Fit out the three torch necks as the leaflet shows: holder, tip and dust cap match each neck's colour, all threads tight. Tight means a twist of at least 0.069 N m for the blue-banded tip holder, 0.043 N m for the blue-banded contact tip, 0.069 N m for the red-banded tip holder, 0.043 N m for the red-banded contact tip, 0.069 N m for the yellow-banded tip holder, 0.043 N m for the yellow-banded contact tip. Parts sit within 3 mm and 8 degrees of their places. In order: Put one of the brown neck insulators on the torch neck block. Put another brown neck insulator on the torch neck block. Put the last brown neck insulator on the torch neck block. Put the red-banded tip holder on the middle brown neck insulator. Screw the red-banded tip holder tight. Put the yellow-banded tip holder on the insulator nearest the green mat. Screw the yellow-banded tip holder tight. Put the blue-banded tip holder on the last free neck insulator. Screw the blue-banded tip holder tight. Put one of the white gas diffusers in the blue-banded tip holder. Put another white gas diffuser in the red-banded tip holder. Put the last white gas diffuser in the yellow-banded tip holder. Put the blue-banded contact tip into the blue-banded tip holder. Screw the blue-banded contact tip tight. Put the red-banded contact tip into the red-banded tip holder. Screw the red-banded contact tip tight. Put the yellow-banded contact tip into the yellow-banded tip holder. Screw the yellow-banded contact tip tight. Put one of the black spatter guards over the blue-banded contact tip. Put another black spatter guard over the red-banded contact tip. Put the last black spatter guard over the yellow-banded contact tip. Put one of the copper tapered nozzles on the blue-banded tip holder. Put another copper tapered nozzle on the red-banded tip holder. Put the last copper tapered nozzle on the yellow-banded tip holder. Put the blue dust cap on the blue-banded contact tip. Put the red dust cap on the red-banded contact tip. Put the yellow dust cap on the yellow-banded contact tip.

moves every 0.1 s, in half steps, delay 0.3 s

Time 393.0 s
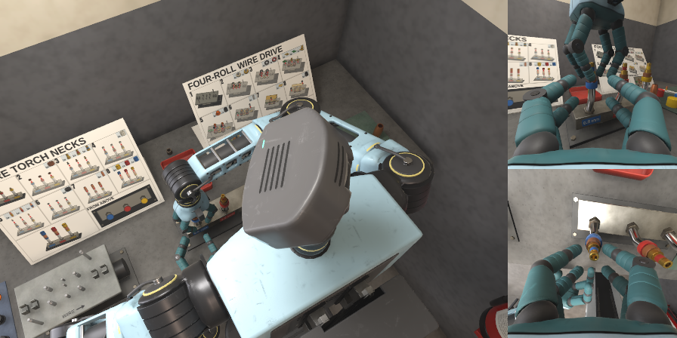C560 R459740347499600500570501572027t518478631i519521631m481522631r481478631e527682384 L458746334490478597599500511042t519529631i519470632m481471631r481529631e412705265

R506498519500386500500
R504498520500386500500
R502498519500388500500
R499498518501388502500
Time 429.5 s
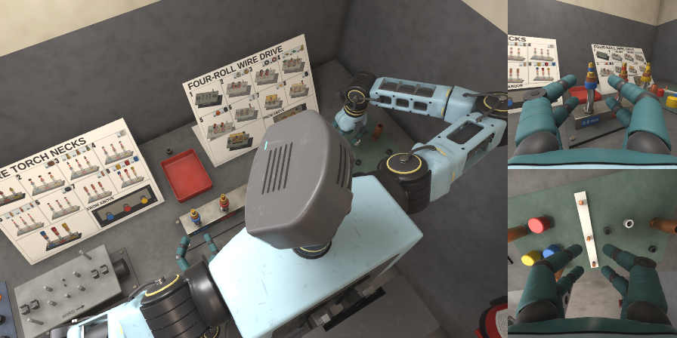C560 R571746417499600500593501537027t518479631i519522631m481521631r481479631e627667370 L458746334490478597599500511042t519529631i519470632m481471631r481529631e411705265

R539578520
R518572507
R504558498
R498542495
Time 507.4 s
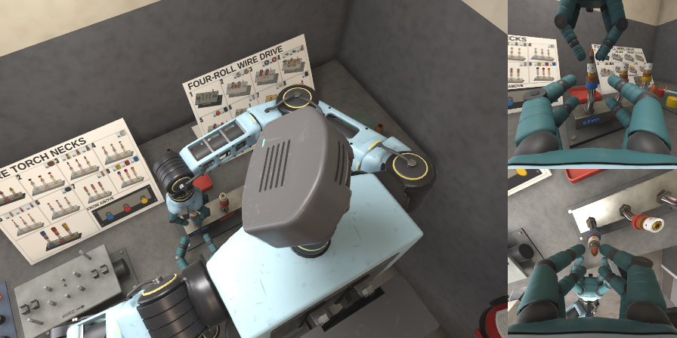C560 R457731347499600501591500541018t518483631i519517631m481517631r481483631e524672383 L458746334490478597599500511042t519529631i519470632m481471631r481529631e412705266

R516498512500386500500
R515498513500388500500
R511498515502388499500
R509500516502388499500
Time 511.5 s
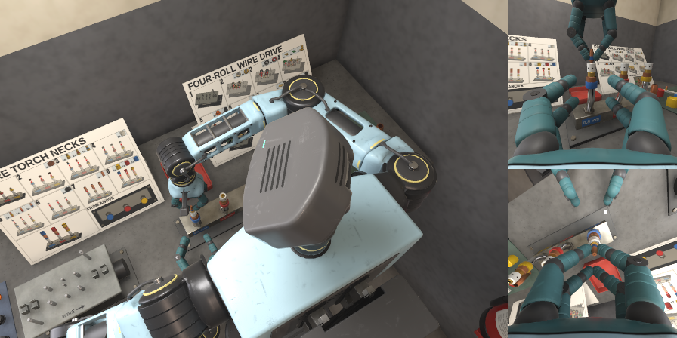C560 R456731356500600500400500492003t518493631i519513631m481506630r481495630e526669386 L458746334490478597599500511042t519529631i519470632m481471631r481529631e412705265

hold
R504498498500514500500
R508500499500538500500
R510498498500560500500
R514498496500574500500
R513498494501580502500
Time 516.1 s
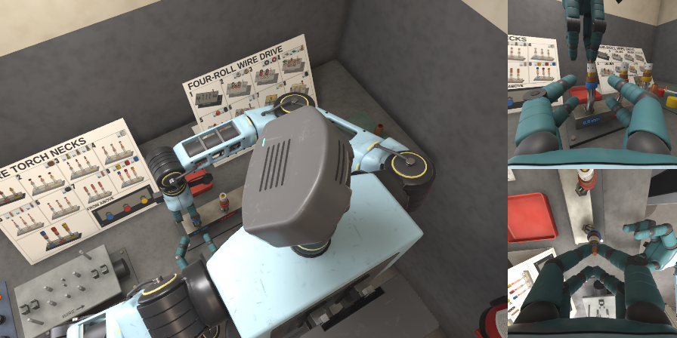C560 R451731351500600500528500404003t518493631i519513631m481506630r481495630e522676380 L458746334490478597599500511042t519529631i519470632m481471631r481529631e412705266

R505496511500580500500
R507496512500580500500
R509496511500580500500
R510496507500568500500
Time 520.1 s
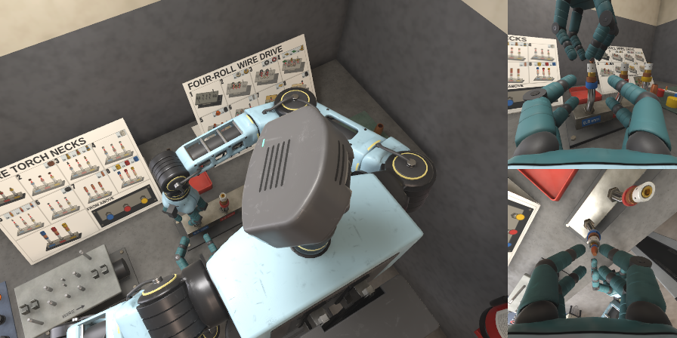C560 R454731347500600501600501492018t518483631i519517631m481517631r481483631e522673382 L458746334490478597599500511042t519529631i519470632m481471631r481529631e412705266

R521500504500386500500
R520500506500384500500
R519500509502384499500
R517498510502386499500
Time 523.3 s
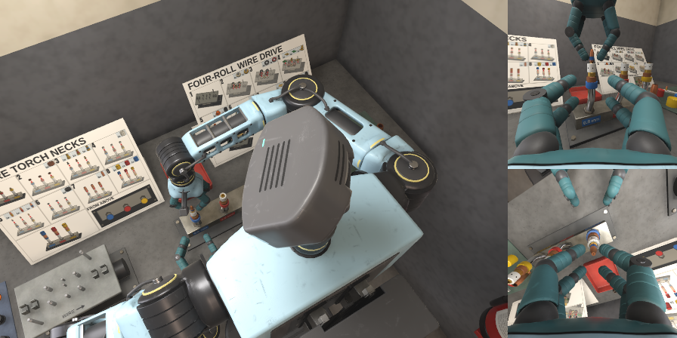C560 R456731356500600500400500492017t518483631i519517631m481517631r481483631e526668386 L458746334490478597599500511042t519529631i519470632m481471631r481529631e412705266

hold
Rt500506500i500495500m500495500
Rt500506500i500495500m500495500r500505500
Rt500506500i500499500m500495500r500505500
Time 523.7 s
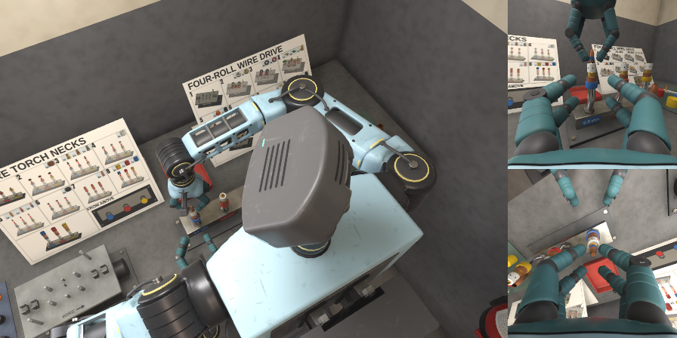C560 R456732356500600500400500492011t518487631i519514631m481514631r481486631e526668386 L458746334490478597599500511042t519529631i519470632m481471631r481529631e412705266

Rt500501499m500495500
Rt500500499m500495500r500505500
Ri500499499m500495500r500505500
Rt500506498i500493497m500495498r500504498
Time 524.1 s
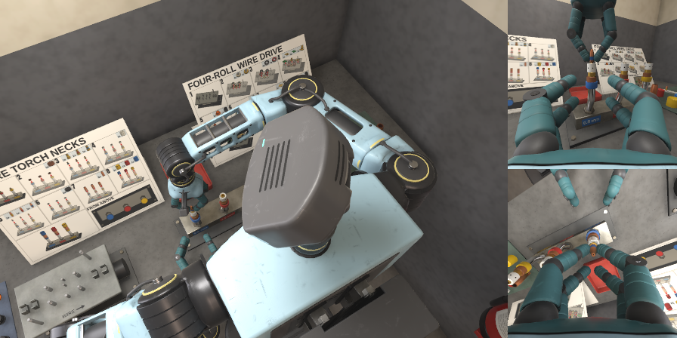C560 R456731356500600500400500492007t518490632i519514632m481508631r481491631e526668386 L458746334490478597599500511042t519529631i519470632m481471631r481529631e412705266

Rt500513495i500483493m500486493r500513493
Rt500519491i500475487m500478486r500522486
Rt500519490i500473485m500476484r500524485
hold
R502498499m500477485
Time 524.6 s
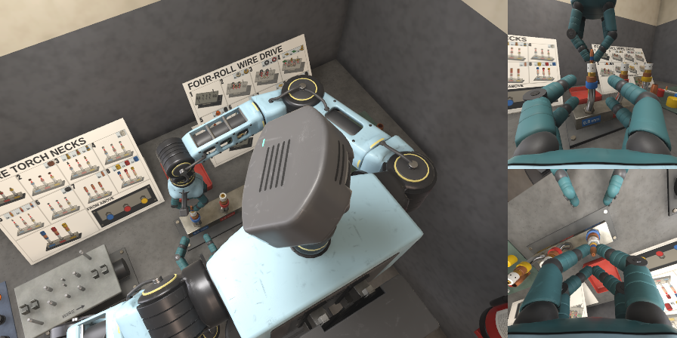C560 R456732356500600500400500492003t518492631i519512631m481505630r481494630e526668386 L458746334490478597599500511042t519529631i519470632m481471631r481529631e412705266

hold
Rt500516492i500477488m500481488r500520488
R504498498500504500500t500510496i500485494m500489494r500511494
R506498499500524500500t500508496i500487495m500491495r500509495
R510498498500548500500
R512498497500568500500t500509496
R514500496500578500500m500490495
R515500495500582500500t500510496i500486494m500489495r500511495
R515500494500582500500t500512495i500484493m500487493r500513494
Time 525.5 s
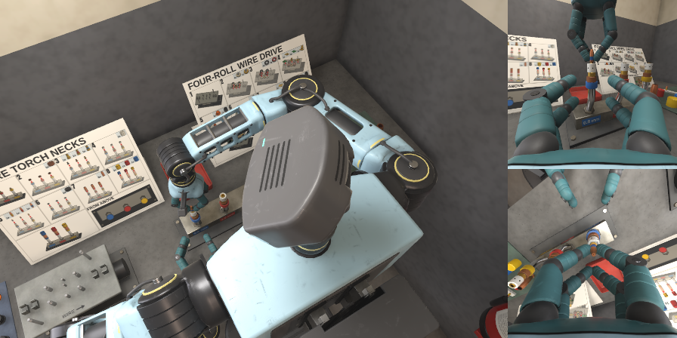C560 R457732356500600500400500507004t518491631i519512631m481505630r481494630e527668386 L458746334490478597599500511042t519529631i519470632m481471631r481529631e412705266

R514500492500582500500t500514494i500481491m500484491r500516492
R511500491500580500500t501515492i500479489m500482489r500518490e505512502
R510500489501580502500t501517492i500476488m500479488r500520489
R510500489501582502500t501518490i500474485m500477486r500522486
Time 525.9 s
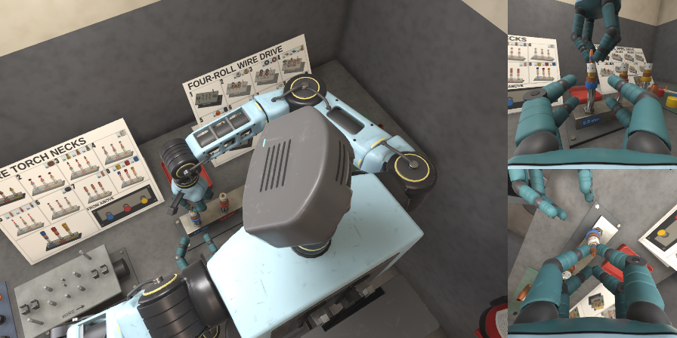C560 R459732355500600500416500554004t518492631i519512631m481505630r481494630e528669387 L458746334490478597599500511042t519529631i519470632m481471631r481529631e412705266

R508500488501582502500i500473485r500523486
R505500487500582500500
R503498488498580501500t500518491
R503498488498580501500
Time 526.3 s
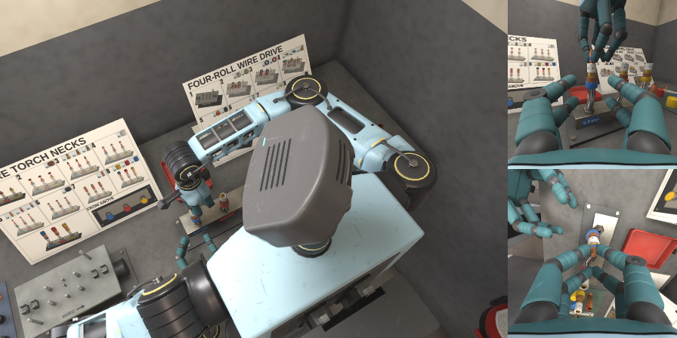C560 R460732353500600500448500586003t519492631i519511631m481505630r481495630e528670387 L458746334490478597599500511042t519529631i519470632m481471631r481529631e412704266

R501498488500582500500
R501498488500582500500
R500498489500582500500
R497498488501582502500
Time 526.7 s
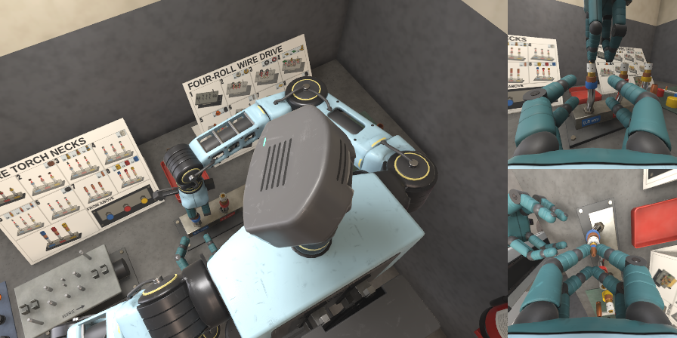C560 R460732351500600500485500599003t518492631i519511631m481505630r481495630e528671387 L458746334490478597599500511042t519529631i519470632m481471631r481529631e412704266

R495498489501582502500
R496498491501582502500
R494498492500580500500
R492498492500580500500
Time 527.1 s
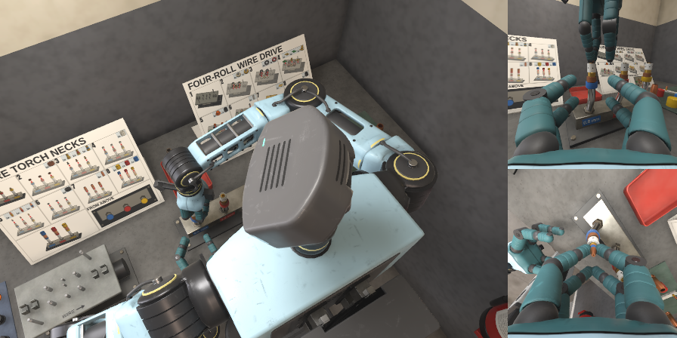C560 R460732349500600500530500595003t518492631i519511631m481505630r481495630e527672386 L458746334490478597599500511042t519529631i519470632m481471631r481529631e412704266

R490498493500582500500
R490500493501582502500
R489500496501582502500
R490498498501580502500
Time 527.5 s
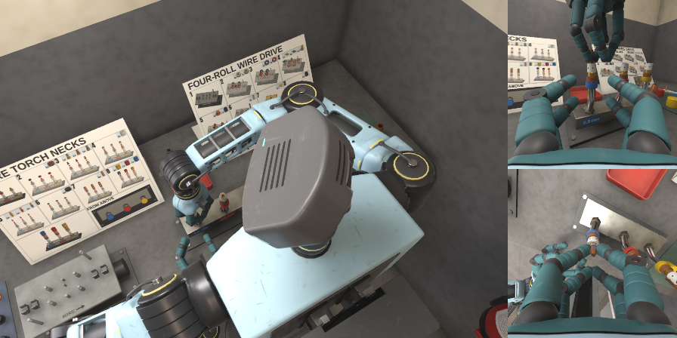C560 R459732348500600500569500573003t518492631i519511631m481505630r481495630e525673385 L458746334490478597599500511042t519529631i519470632m481471631r481529631e412704266

R488498499501580502500
R489498500500582500500
R487498501500582500500
R488498503500582500500
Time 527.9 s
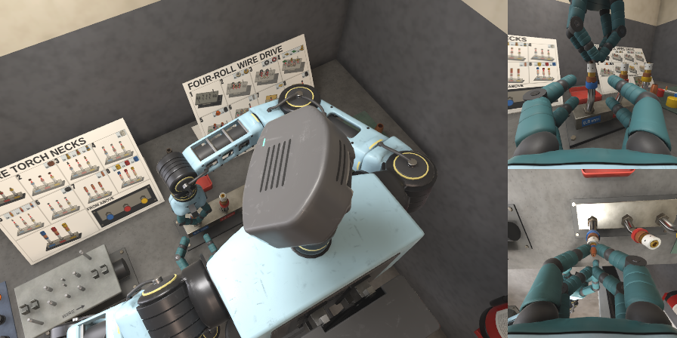C560 R457732346500600500595500530003t518492631i519511631m481505630r481495630e524673383 L458746334490478597599500511042t519529631i519470632m481471631r481529631e412704266

R489498505501580502500
R490498507501580502500
R490498507501580502500
R491498508500582500500
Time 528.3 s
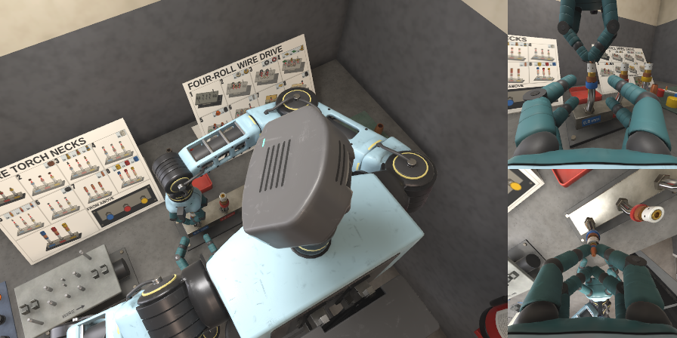C560 R455732347500600500600500490003t518492631i519511631m481505630r481495630e523674382 L458746334490478597599500511042t519529631i519470632m481471631r481529631e412704266

R491498510500582500500
R491498510500582500500
R494498511503580501500
R495498513503580501500
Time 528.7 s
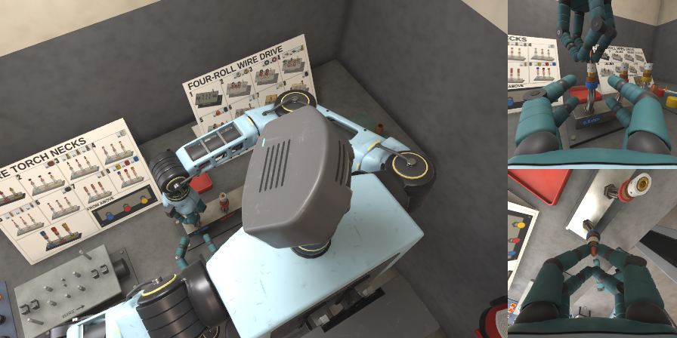C560 R453732348500600500582500443003t518492631i519512631m481505630r481495630e522675381 L458746334490478597599500511042t519529631i519470632m481471631r481529631e412704266

R497496512501580502500
R498498514500582500500
R499498513500582500500e502512499
R502498514500580500500
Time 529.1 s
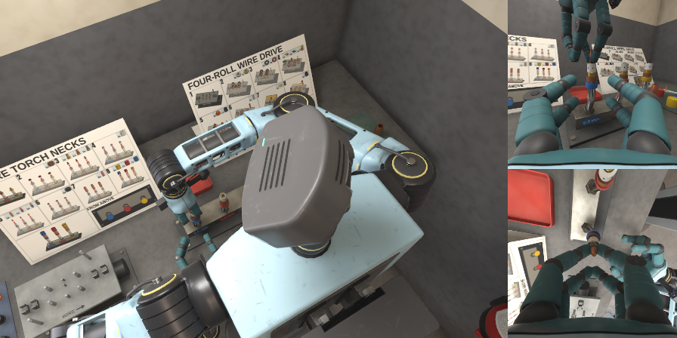C560 R452732349500600501554501416003t518493631i519512631m481505630r481495630e521676380 L458746334490478597599500511042t519529631i519470632m481471631r481529631e412704266

R504496514501580502500
R506496513501580502500
R506498513500580500500
R507498512500582500500
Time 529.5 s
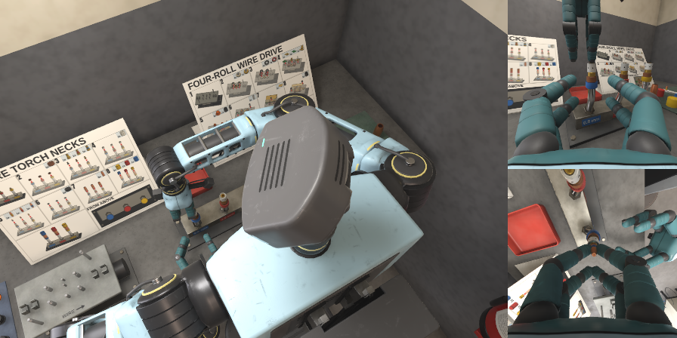C560 R451732351500600500506500400003t519493631i519512631m481505630r481495630e522677381 L458746334490478597599500511042t519529631i519470632m481471631r481529631e412705266

R509498511500582500500
R509498511500578500500
R508498508500556500500
hold
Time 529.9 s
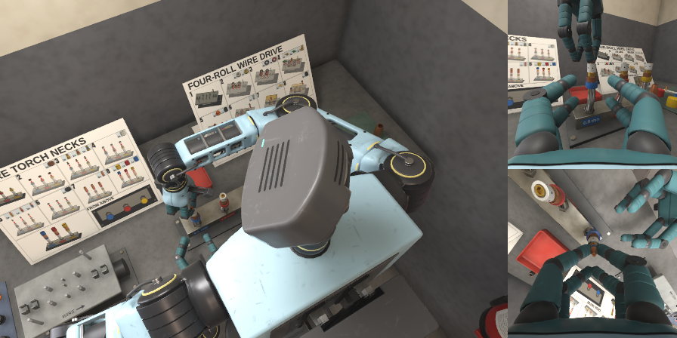C560 R452732353500600500467500406003t519493631i519512631m481505630r481495630e523679382 L458746334490478597599500511042t519529631i519470632m481471631r481529631e412705266

hold
hold
hold
hold
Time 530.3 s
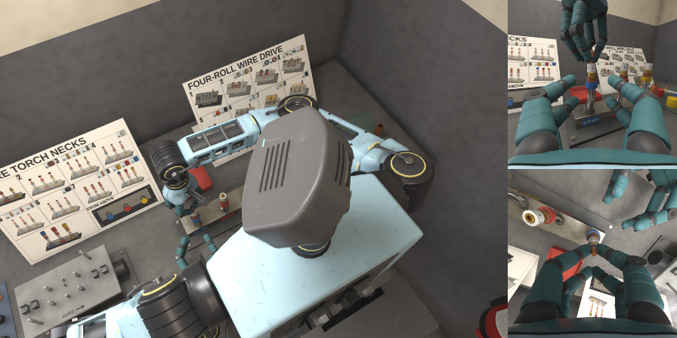C560 R452732354500600500440500420003t519493631i519512631m481505630r481495630e524679382 L458746334490478597599500511042t519529631i519470632m481471631r481529631e412705266

Rt500509496i500485493m500488494r500512494
Rt500501500i500501500m500501500r500501500
Rt500498500i500502500m500502500r500498500
Rt500496500i500504500m500504500r500496500
Rt500492500i500506500m500508500r500492500
R504498498t500492499i500506499m500508500r500492500
Rt500495500i500502500m500507501r500493501
Ri500499500
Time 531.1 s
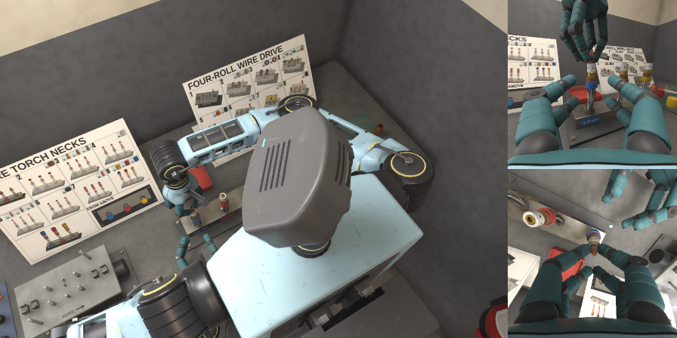C560 R452732354500600500440500420009t519489631i519515632m481508630r481492630e524679382 L458746334490478597599500511042t519529631i519470632m481471631r481529631e412705266

Ri500498500
Rm500502500
Rr500499500
Rm500501500
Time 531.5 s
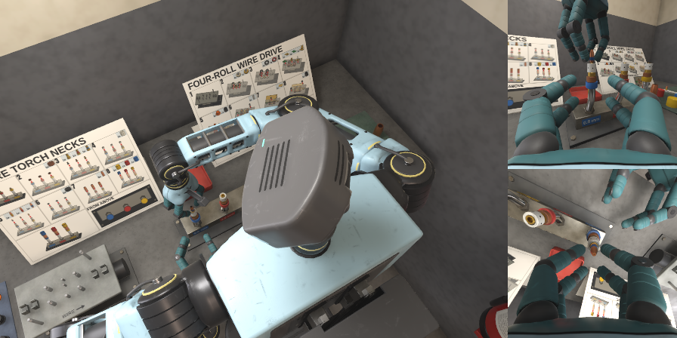C560 R453732354500600500440500420018t519483631i519518631m481516631r481484631e524679382 L458746334490478597599500511042t519529631i519470632m481471631r481529631e412705266

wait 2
R501498497500482500500
R499500494500462500500
R496500491500432500500
R496500486500410500500
R495500485500394500500
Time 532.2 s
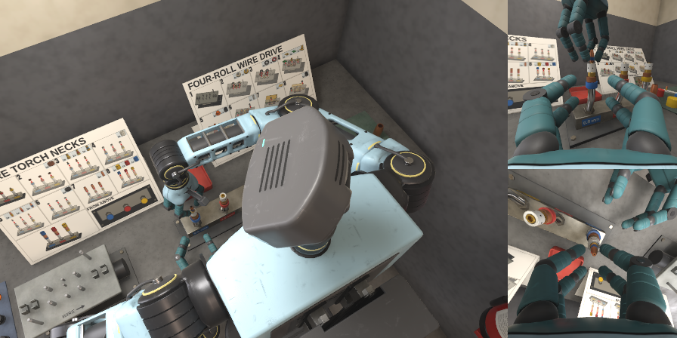C560 R452732354500600500446500416018t519483631i519518631m481517631r481483631e524679382 L458746334490478597599500511042t519529631i519470632m481471631r481529631e412705266

R499500483500388500500
R503500481500386500500
R507498482500386500500
R510498483500386500500
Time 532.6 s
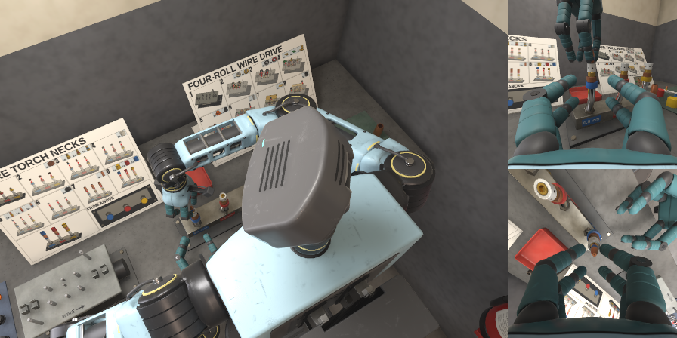C560 R451732352500600500497500400018t519483631i519518631m481517631r481483631e522677381 L458746334490478597599500511042t519529631i519470632m481471631r481529631e412705266

R510498483500386500500
R512498484500386500500
R513498485501384502500
R517498490500384500500
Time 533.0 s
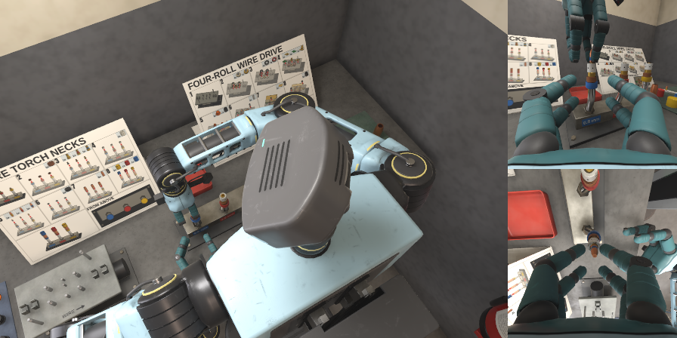C560 R452732349500600501557500418018t519483631i519518631m481517631r481483631e522676381 L458746334490478597599500511042t519529631i519470632m481471631r481529631e412705266

R518498492500386500500
R521500493500386500500
R520500496500386500500
R521500497500386500500
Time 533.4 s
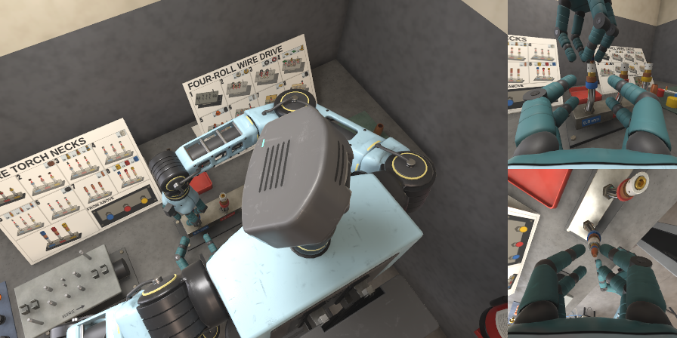C560 R454732347500600501595500468018t519483631i519518631m481517631r481483631e522674382 L458746334490478597599500511042t519529631i519470632m481471631r481529631e412705266

R521498502500386500500
R521498504500386500500
R518498507500386500500e511498510
R517498510500386500500e511498510
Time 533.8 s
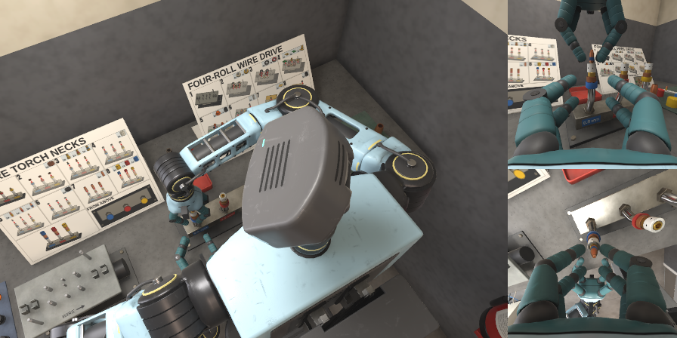C560 R457732347499600501592500538018t519483631i519518631m481517631r481483631e524673383 L458746334490478597599500511042t519529631i519470632m481471631r481529631e412705266

R514498511500384500500e510498509
R513498514500384500500
R511498515500386500500
R509500516502386499500
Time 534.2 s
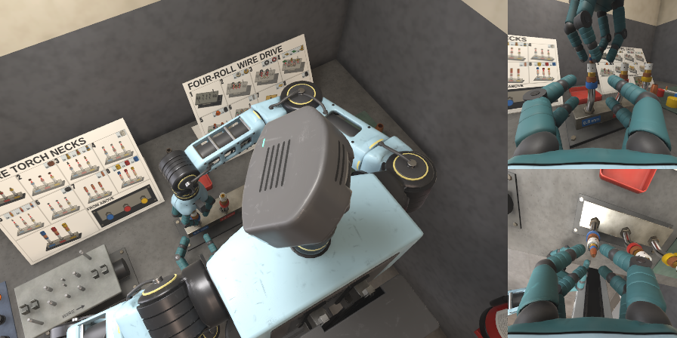C560 R459732348499600500558500582018t519483631i519518631m481517631r481483631e526672385 L458746334490478597599500511042t519529631i519470632m481471631r481529631e412705266

R505500517502386499500
R504498518502384499500
R501498517500386500500
R498498516500386500500
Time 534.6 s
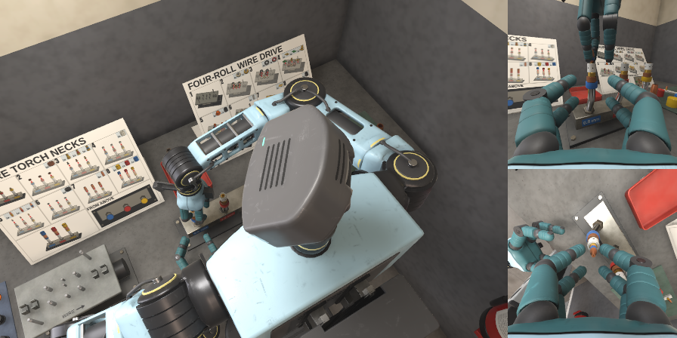C560 R460732351499600500498500600018t519483631i519518631m481517631r481483631e527671387 L458746334490478597599500511042t519529631i519470632m481471631r481529631e412704266

R496500515500386500500
R493500514500384500500
R490500511500384500500
R487500510500384500500
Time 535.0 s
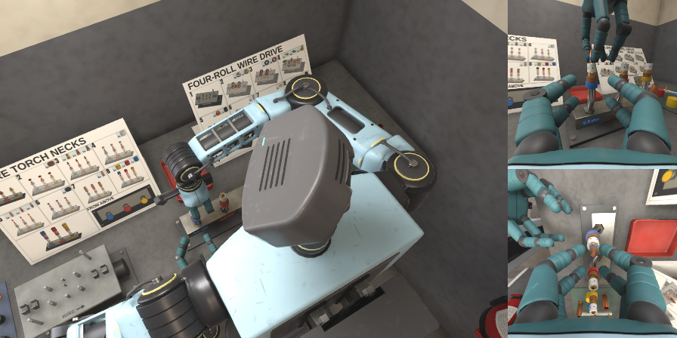C560 R460732353500600500439500579018t519483631i519518631m481517631r481483631e528669387 L458746334490478597599500511042t519529631i519470632m481471631r481529631e412704266

R486500508500388500500
R487498506500404500500
R490498502500424500500
R496498500502452499500
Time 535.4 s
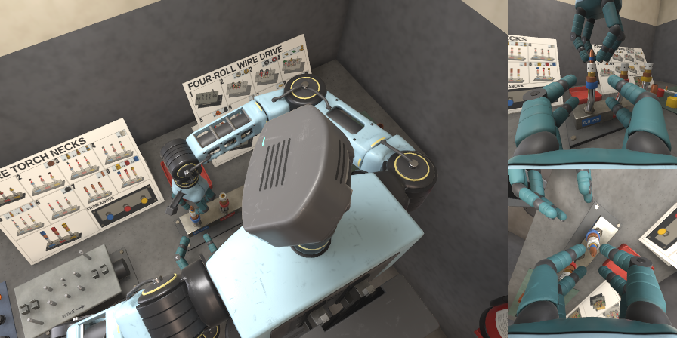C560 R457732356500600500402500519018t519483631i519518631m481517631r481483631e527669387 L458746334490478597599500511042t519529631i519470632m481471631r481529631e412704266

hold
R502498499
hold
hold
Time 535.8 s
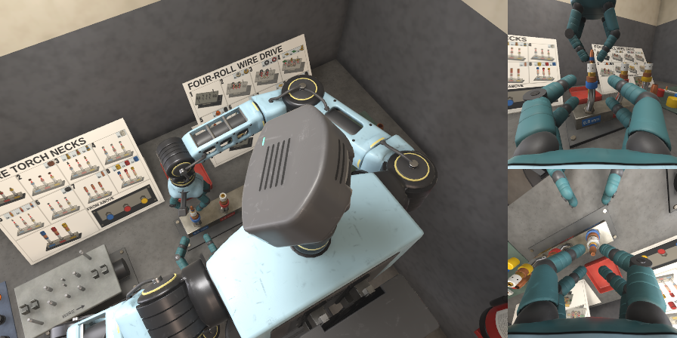C560 R456732356501600500400501492018t519483631i519518631m481517631r481483631e526668386 L458746334490478597599500511042t519529631i519470632m481471631r481529631e412704266

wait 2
R504500498
Rt500505500i500495500m500495500r500504500
hold
Rt500505500i500495500m500495500r500504500
Rt500505500i500494500m500495500r500504500
Rt500505500i500494500m500495500r500504500
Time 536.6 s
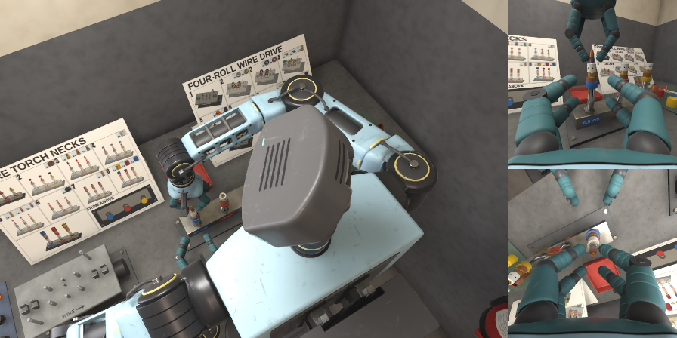C560 R456732356501600500400501492010t519487631i519514631m481513631r481486631e526668386 L458746334490478597599500511042t519529631i519470632m481471631r481529631e412704266

Rt500505500i500500499m500495500r500504500
Rt500500499i500500499m500495500r500504500
Rt500499499m500495500r500504500
Rr500504500
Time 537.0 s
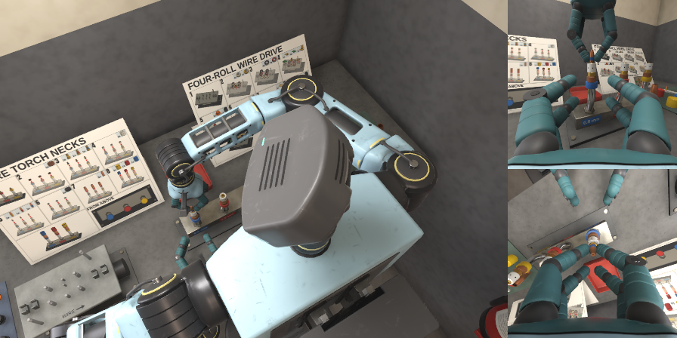C560 R456732356501600500400501492006t519490632i519513632m481509631r481490631e526668386 L458746334490478597599500511042t519529631i519470632m481471631r481529631e412704266

Rt500504499i500495498m500496498r500503499
Rt500511496i500484493m500487492r500513493
Rt500517492i500476488m500478486r500522487
Rt500517491i500473485m500476484r500525485
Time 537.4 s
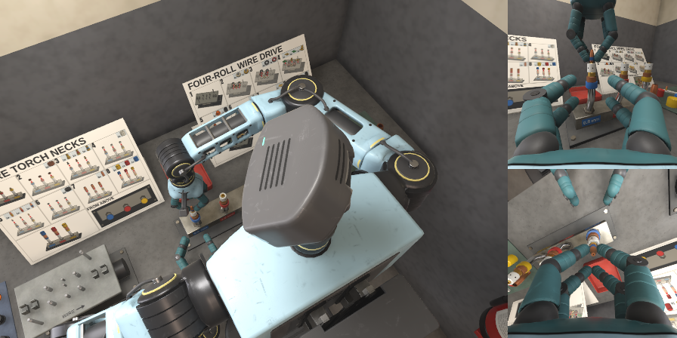C560 R456732356501600500400501492005t519491631i519512631m481505631r481493631e526668386 L458746334490478597599500511042t519529631i519470632m481471631r481529631e412704266

Rt500517491m500476485r500524485
hold
Rt500511495i500481491m500483491r500517491
Rt500507497i500488495m500490495r500510495
hold
hold
R503496497
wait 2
R505498498498512501500t500509496i500486494m500488494r500512494
R509498496498536501500t500510495i500483492m500485492r500514492
R514498496498560501500t500512495i500481491m500483491r500517491
R515496495500574500500t500514493i500478489m500481489r500519489
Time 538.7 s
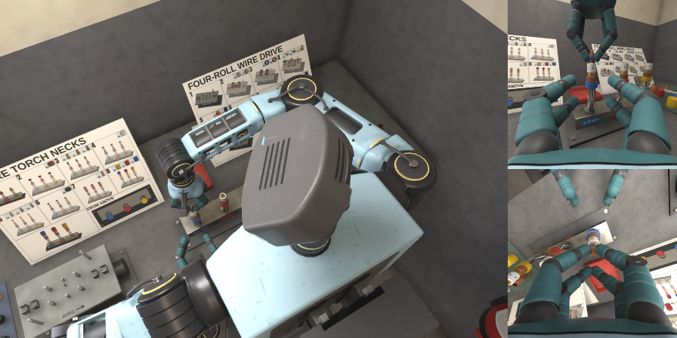C560 R456732356500600500400500495004t518491631i519512631m481504630r481493630e526668386 L458746334490478597599500511042t519529631i519470632m481471631r481529631e412704266

R515496494500580500500t500515492i500476487m500478487r500521487
R514496492500582500500t500517491i500474485m500476485r500524485
R513496490501582502500
R512498488501582502500e506510504
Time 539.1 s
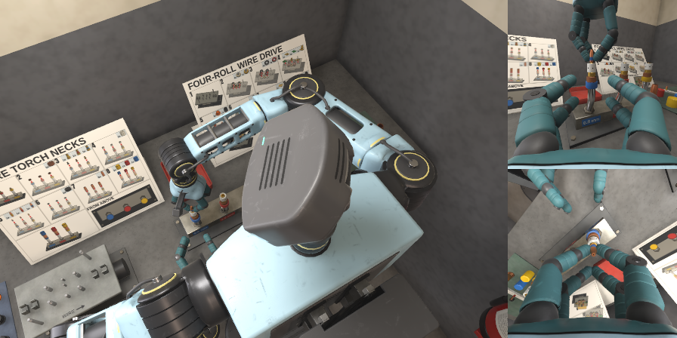C560 R458732355500600500406500534003t518492630i519511631m481504630r481494630e527668387 L458746334490478597599500511042t519529631i519470632m481471631r481529631e412704266

R510498489500580500500t501516492r500523486
R510498489498580501500
R508496488498580501500
R507496486499582503500
